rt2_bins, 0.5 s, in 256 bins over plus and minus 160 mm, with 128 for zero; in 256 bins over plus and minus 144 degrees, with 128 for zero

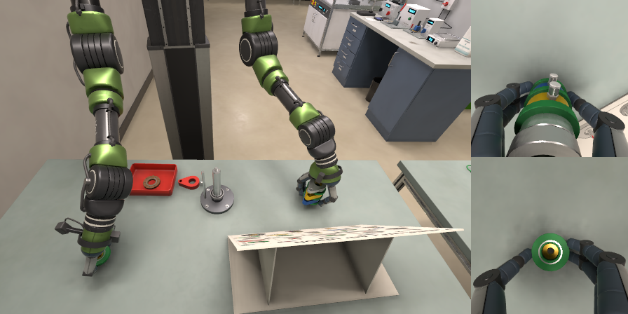R 609 -287 875, -7 -33 -94, -98 20 0, 52, tips 0 -34 145, 12 35 146, -12 34 147. L 561 357 879, 3 -7 -100, 83 56 -1, 49, tips 0 33 145, 12 -33 146, -12 -34 146. Base. Camera 919 -17 1482, -68 19 -70, 24 97 4

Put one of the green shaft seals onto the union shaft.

0 124 138 152 128 128 128 185 128 134 127 128 123 127 128 123 127 128 128 128 128 128 128 185 128 128 128 128 128 128 128 128 128 128 128 128
